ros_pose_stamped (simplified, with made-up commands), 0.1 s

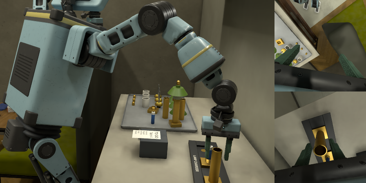R 200 -752 948, 0 -1 -100, -65 76 0, 49. L 353 249 1213, 0 0 -100, 0 100 0, 110. Base. Camera -516 -1195 1382, 62 73 -28, 77 -64 4
right_pose: {position: {x: 0.2003, y: -0.7515, z: 0.9485}, orientation: {x: 0.349, y: -0.937, z: 0.002, w: 0.003}}
right_gripper: {position: 0.0488}
left_pose: {position: {x: 0.3534, y: 0.2489, z: 1.2128}, orientation: {x: 0.000, y: 1.000, z: 0.000, w: 0.000}}
left_gripper: {position: 0.1100}
base: {forward: 0.0000, left: 0.0000, turn_left: 0.000}

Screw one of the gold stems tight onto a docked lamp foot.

right_pose: {position: {x: 0.2000, y: -0.7516, z: 0.9485}, orientation: {x: 0.349, y: -0.937, z: 0.002, w: 0.003}}
right_gripper: {position: 0.0448}
left_pose: {position: {x: 0.3535, y: 0.2490, z: 1.2125}, orientation: {x: 0.000, y: 1.000, z: 0.000, w: 0.000}}
base: {forward: 0.0000, left: 0.0002, turn_left: 0.000}
